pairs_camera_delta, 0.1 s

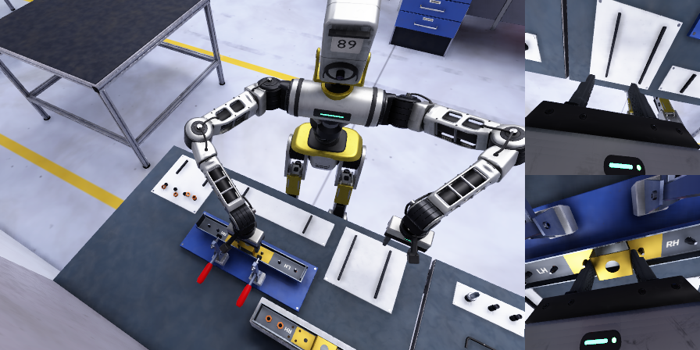R -49 239 1051, 5 56 83, -88 -37 31, 60. L 406 215 915, 6 57 82, -87 -37 31, 61. Base. Camera 1067, -5 -57 -82

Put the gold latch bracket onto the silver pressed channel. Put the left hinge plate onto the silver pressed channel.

R: position x=+0 y=+1 z=+2 rotation rx=-0.2 ry=+0.4 rz=-0.3 grip=+15 | L: position x=+0 y=+0 z=+0 | base forward=+0 left=+0 turn_left=+0.0
